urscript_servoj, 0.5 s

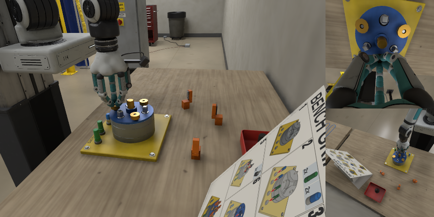R joints 25 10 141 -1 29 113, 359 -140 115, 0 0 -100, -74 -67 1, 12, tips 0 -14 147, 14 -4 147, 7 12 146, -8 11 146, -13 -4 146. Torso joints 755. Base. Camera 626 -696 392, -19 87 -46, 98 20 -4
servoj([0.4372, 0.1807, 2.4581, -0.0095, 0.5041, 1.9775])
rq_move(236)
set_thumb([0.000, -0.014, 0.147])
set_index([0.014, -0.004, 0.147])
set_middle([0.007, 0.012, 0.146])
set_ring([-0.008, 0.011, 0.146])
set_little([-0.013, -0.004, 0.146])
set_torso([0.755])
set_base([0.000, 0.000, 0.0000])

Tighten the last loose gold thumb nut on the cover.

servoj([0.4409, 0.1912, 2.4647, -0.0012, 0.4854, 2.8899])
rq_move(226)
set_thumb([0.000, -0.014, 0.146])
set_index([0.013, -0.004, 0.146])
set_middle([0.009, 0.017, 0.149])
set_ring([-0.012, 0.013, 0.148])
set_little([-0.017, -0.005, 0.149])
set_base([0.000, 0.000, 0.0001])
